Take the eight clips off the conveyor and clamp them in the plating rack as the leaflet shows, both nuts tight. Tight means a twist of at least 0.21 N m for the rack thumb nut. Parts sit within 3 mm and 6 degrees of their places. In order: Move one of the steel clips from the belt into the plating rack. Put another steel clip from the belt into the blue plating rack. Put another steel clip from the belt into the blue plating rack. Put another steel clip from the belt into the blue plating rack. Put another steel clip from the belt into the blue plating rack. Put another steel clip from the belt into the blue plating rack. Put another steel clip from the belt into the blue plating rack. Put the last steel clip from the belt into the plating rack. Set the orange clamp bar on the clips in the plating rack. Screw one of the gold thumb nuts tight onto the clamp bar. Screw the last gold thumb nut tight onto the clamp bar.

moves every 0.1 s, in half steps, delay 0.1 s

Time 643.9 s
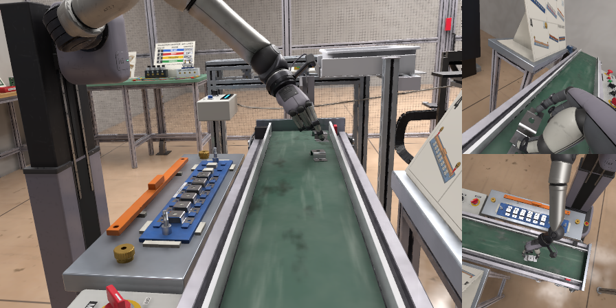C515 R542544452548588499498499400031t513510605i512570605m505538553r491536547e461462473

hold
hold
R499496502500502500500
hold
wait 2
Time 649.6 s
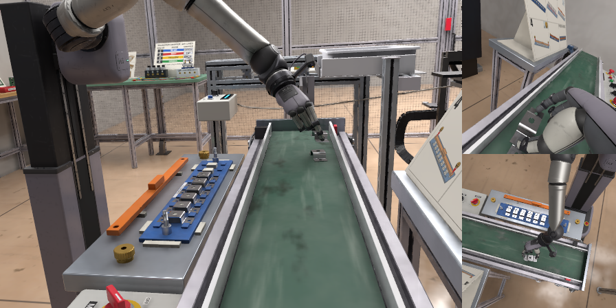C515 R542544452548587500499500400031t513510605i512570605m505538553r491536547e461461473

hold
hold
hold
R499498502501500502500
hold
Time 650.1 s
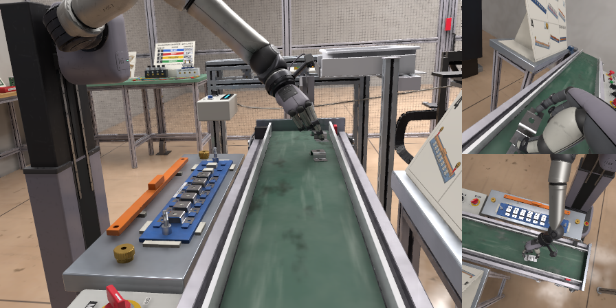C515 R542544452548588500500500400031t513510605i512570605m505538553r491536547e461461473

R499498502
hold
hold
R499498502499500498500
hold
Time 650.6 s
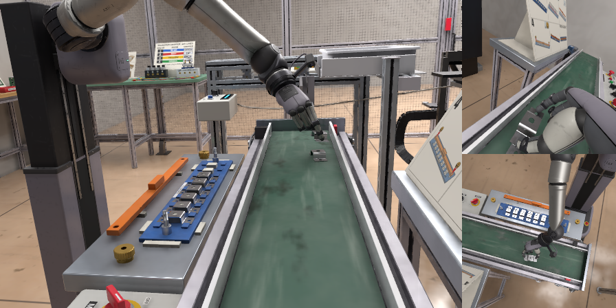C515 R542544452547588500500500400031t513510605i512570605m505538553r491536547e461461473

hold
R499496502
hold
hold
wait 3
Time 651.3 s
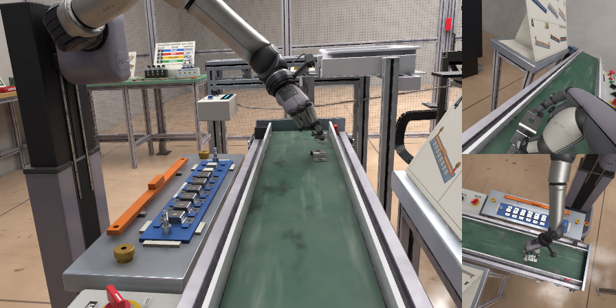C515 R542544452548588500500500400031t513510605i512570605m505538553r491536547e461461473

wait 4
R497498505500502500500
hold
hold
R499498502
hold
hold
hold
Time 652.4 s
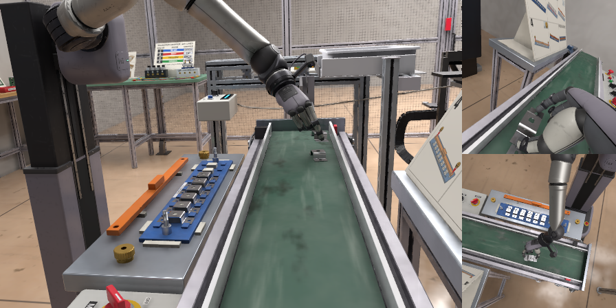C515 R542544453548588500499500400031t513510605i512570605m505538553r491536547e461461473

R501498502500498500500
hold
R500498500500498500500
hold
hold
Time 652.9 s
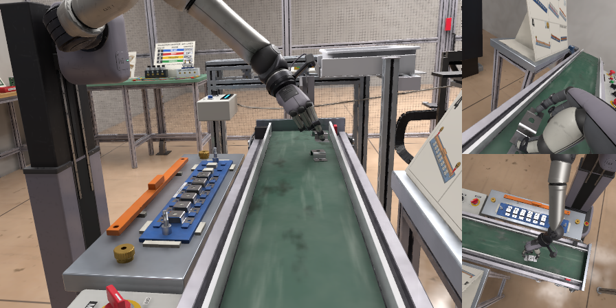C515 R542544452548588500500500400031t513510605i512570605m505538553r491536547e461461473

hold
R497496503
R497496505500502500500
hold
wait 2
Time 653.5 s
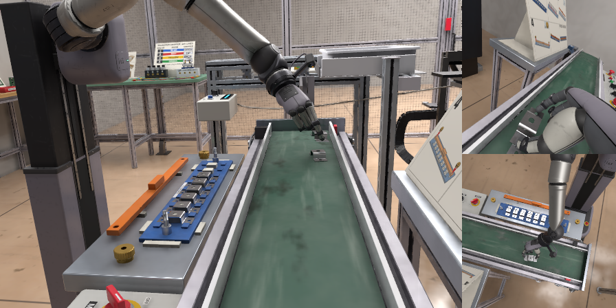C515 R542544452548588500500500400031t513510605i512570605m505538553r491536547e461461473

R497498503498502499500
hold
hold
R499496502500502500500
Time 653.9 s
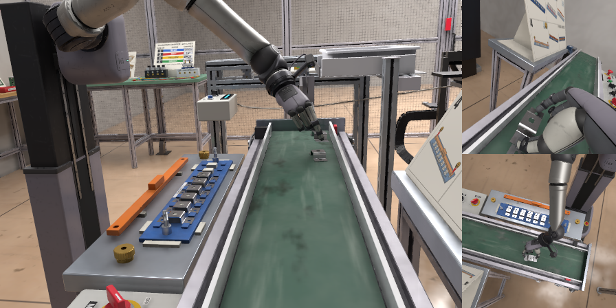C515 R542544453548588499499499400031t513510605i512570605m505538553r491536547e461461473

hold
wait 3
R498498501
hold
hold
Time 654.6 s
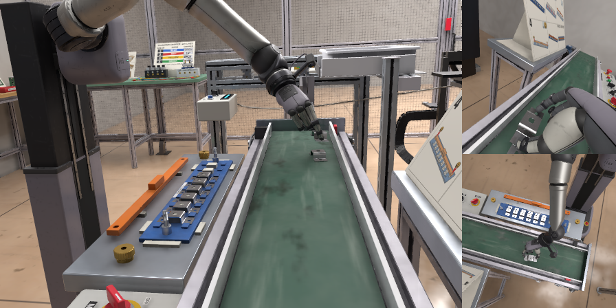C515 R542544453548588499498500400031t513510605i512570605m505538553r491536547e461461473

R499494502500496500500
R499492502500494500500
R499496502500494500500
R499500502500494500500
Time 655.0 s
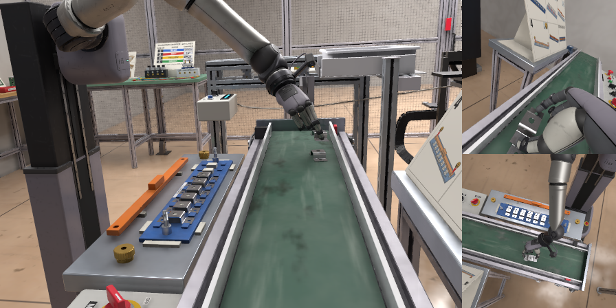C515 R542544452548588499500500400031t513510605i512570605m505538553r491536547e461461473

hold
R499500502
hold
hold
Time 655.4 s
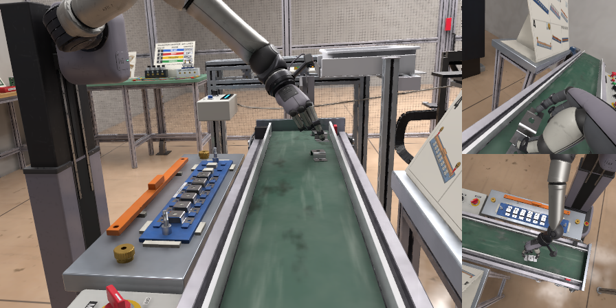C515 R542544452548588501502500400031t513510605i512570605m505538553r491536547e460461472

R499498504500504500500
R499498504500506500500
hold
hold
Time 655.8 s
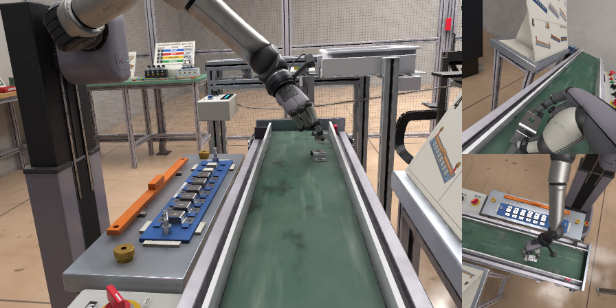C515 R542544453548588500500500400031t513510605i512570605m505538553r491536547e461461473

hold
hold
R499496502
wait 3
R498496501499502498500
hold
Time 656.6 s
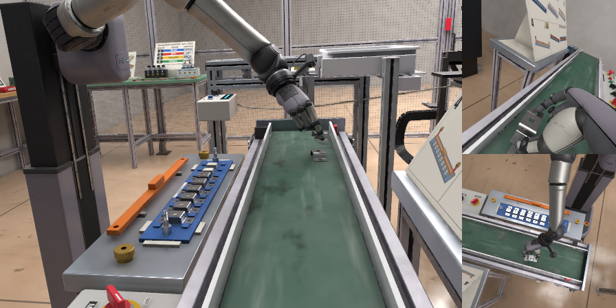C515 R542544453548588500500500400031t513510605i512570605m505538553r491536547e461461473

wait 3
R497498503
R497498503501500502500
hold
hold
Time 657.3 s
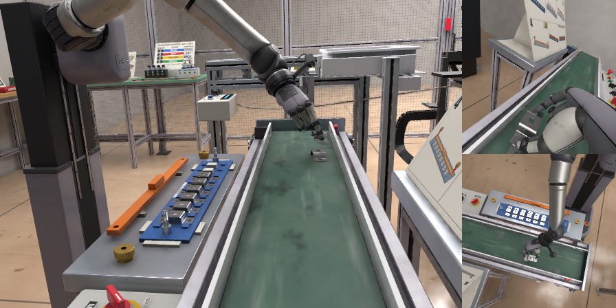C515 R542544452548588499499500400031t513510605i512570605m505538553r491536547e461461473

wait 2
R501498502499500498500
hold
R499498502
hold
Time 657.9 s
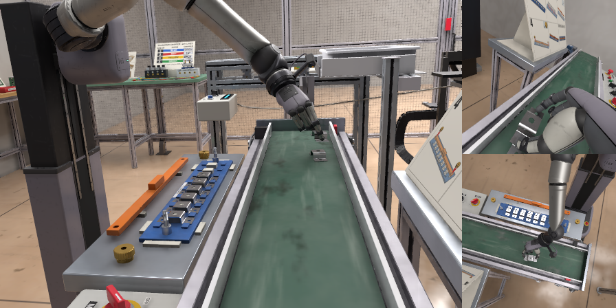C515 R542544452548588499499500400031t513510605i512570605m505538553r491536547e461461473

hold
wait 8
R499498502499502502500
hold
R499498502500500500500
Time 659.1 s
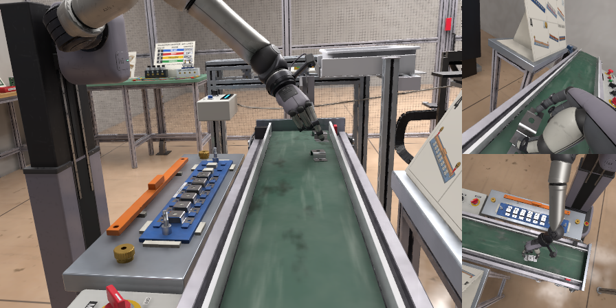C515 R542544452548588499498500400031t513510605i512570605m505538553r491536547e461461473

hold
hold
R499496502
hold
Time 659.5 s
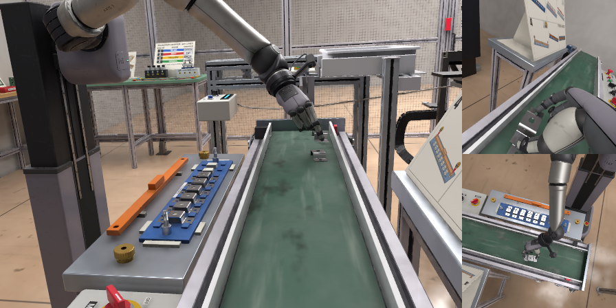C515 R542544452548588499498500400031t513510605i512570605m505538553r491536547e461462473

hold
R499496502500498500500
hold
hold
hold
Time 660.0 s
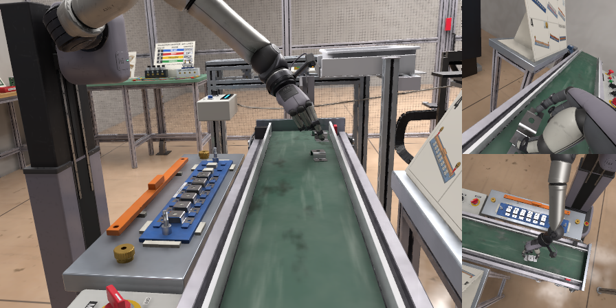C515 R542544452548588500499500400031t513510605i512570605m505538553r491536547e461461473

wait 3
R497498505
hold
hold
R499498502
hold
hold
R499498502498502501500
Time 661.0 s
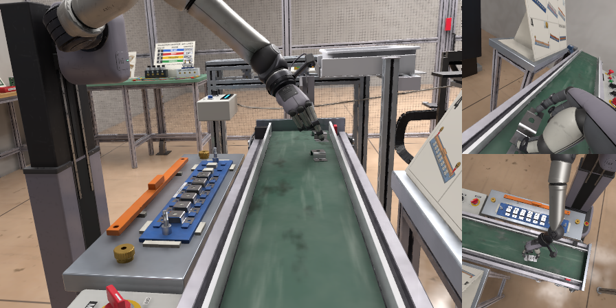C515 R542544453548588500499500400031t513510605i512570605m505538553r491536547e461461473

hold
hold
hold
R499496502499498498500
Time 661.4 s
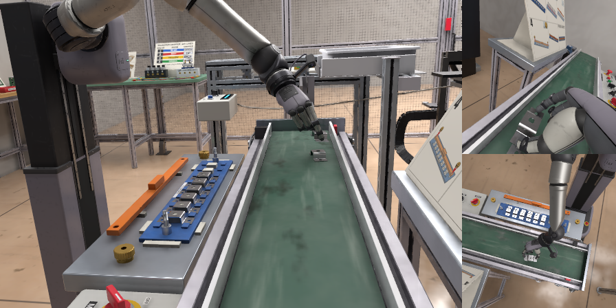C515 R542544453547588499498499400031t513510605i512570605m505538553r491536547e461462473

hold
hold
hold
R498498501
R498498501500502500500
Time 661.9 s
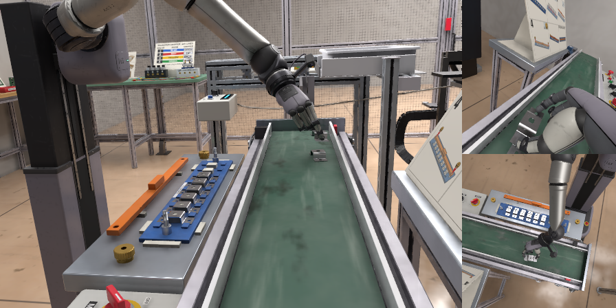C515 R542544453548588499499499400031t513510605i512570605m505538553r491536547e461461473

hold
hold
hold
R499494502500496500500
R499492502502492499500
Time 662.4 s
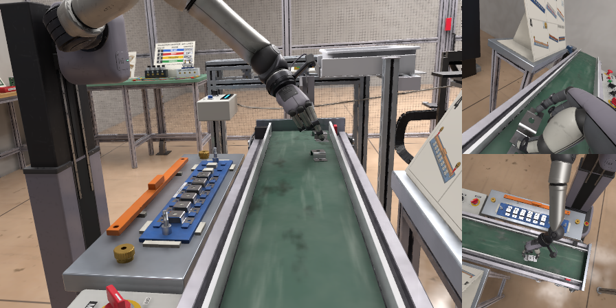C515 R542544452548588499498499400031t513510605i512570605m505538553r491536547e461461473

R499496502502490499500
R497500503500492500500
hold
hold
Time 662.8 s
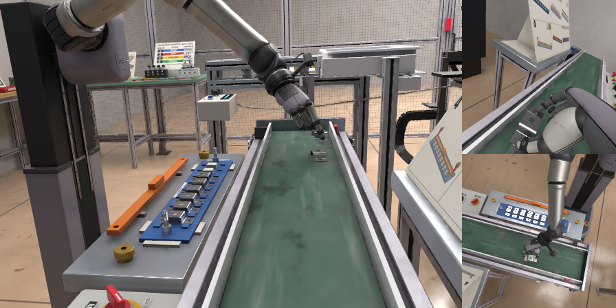C515 R542544452548588502503500400031t513510605i512570605m505538553r491536547e460461472

hold
R499494502500502500500
R499494502500506500500
R501496504500508500500
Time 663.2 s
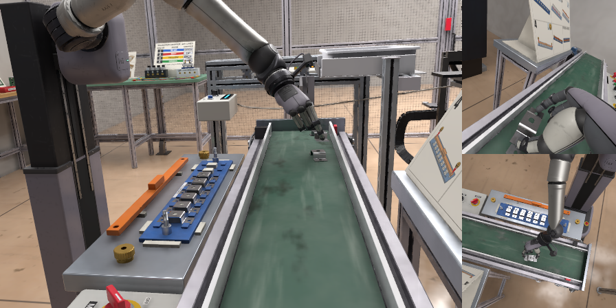C515 R542544452548588502503500400031t513510605i512570605m505538553r491536547e460461472

R501500504500508500500
hold
hold
hold
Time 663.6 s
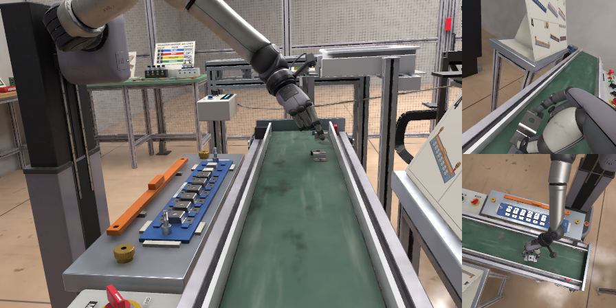C515 R542544453548588500499500400031t513510605i512570605m505538553r491536547e461461473

R496498501
R497498503498498501500
R497498503
hold
R499498502499498498500
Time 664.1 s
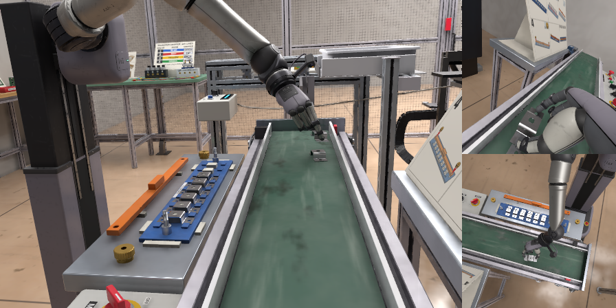C515 R542544453548588500500500400031t513510605i512570605m505538553r491536547e461461473

hold
hold
R499496502500500500500
hold
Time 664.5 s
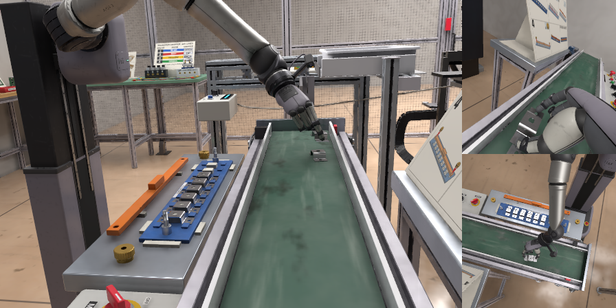C515 R542544453548588500501500400031t513510605i512570605m505538553r491536547e461461473

hold
R499498502500502500500
R498498501500504500500
hold
hold
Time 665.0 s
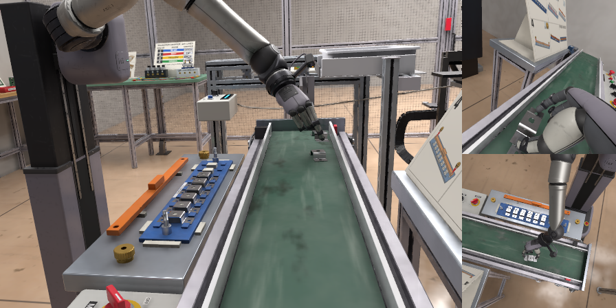C515 R542544452548588500500500400031t513510605i512570605m505538553r491536547e461461473

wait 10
R497496505500498500500
R497496505500496500500
hold
hold
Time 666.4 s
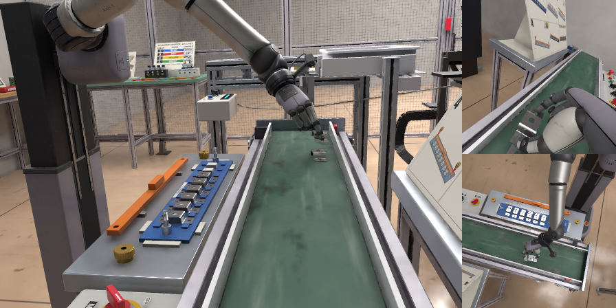C515 R542544453548588500500500400031t513510605i512570605m505538553r491536547e461461473

hold
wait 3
R499498502498502501500
hold
hold
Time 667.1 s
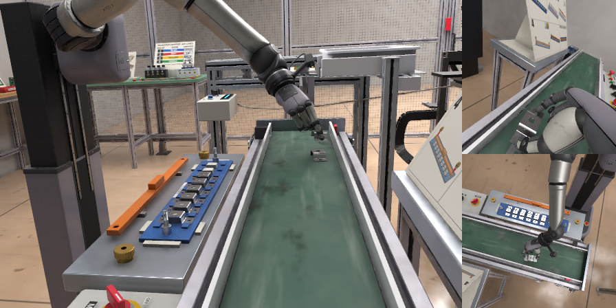C515 R542544453548588500500500400031t513510605i512570605m505538553r491536547e461461473

hold
R501498502
hold
hold
hold
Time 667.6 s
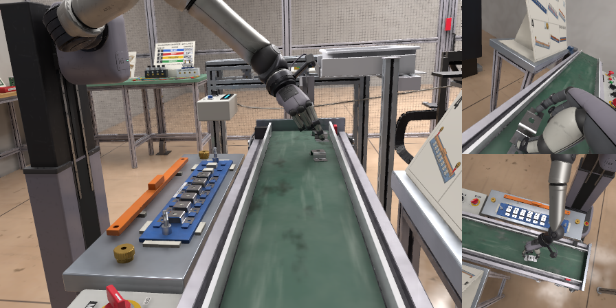C515 R542544453548588499500499400031t513510605i512570605m505538553r491536547e461461473

R498498501502502499500
R496496501502504499500
hold
hold
R499498502
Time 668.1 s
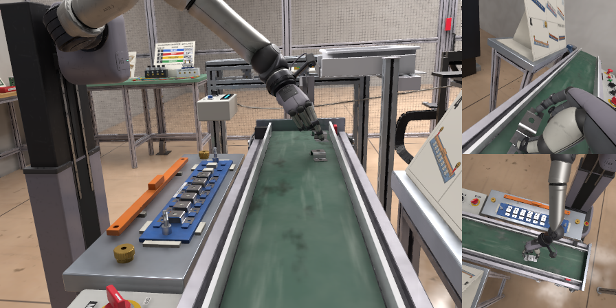C515 R542544452548588499498500400031t513510605i512570605m505538553r491536547e461461473

hold
hold
hold
R499498502499498498500
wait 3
